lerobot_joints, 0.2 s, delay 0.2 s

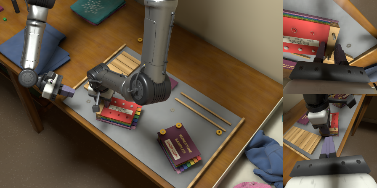R joints 26 5 -63 41 102 -79 55, 304 26 949, -63 68 -37, 74 68 0, 0. L joints 26 26 -101 88 24 -60 -59, 208 100 885, 0 0 -100, 54 -84 0, 29. Torso joints 704. Base. Camera 651 893 2185, -37 -45 -81, -78 63 0
{"right_j1.pos": 25.6, "right_j2.pos": 4.8, "right_j3.pos": -63.2, "right_j4.pos": 40.9, "right_j5.pos": 102.3, "right_j6.pos": -78.9, "right_j7.pos": 54.8, "right_grip.pos": 0, "left_j1.pos": 25.9, "left_j2.pos": 25.5, "left_j3.pos": -101.4, "left_j4.pos": 87.9, "left_j5.pos": 23.7, "left_j6.pos": -60.3, "left_j7.pos": -58.9, "left_grip.pos": 31, "t1.pos": 704.1, "forward.pos": 0.0, "left.pos": 0.0, "turn_left.pos": 0.0}

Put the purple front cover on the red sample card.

{"right_j1.pos": 25.0, "right_j2.pos": 6.4, "right_j3.pos": -62.6, "right_j4.pos": 42.5, "right_j5.pos": 102.5, "right_j6.pos": -78.8, "right_j7.pos": 55.2, "right_grip.pos": 0, "left_j1.pos": 26.1, "left_j2.pos": 24.3, "left_j3.pos": -101.4, "left_j4.pos": 87.2, "left_j5.pos": 24.1, "left_j6.pos": -60.7, "left_j7.pos": -59.3, "left_grip.pos": 31, "t1.pos": 704.1, "forward.pos": 0.1, "left.pos": 4.3, "turn_left.pos": 0.4}
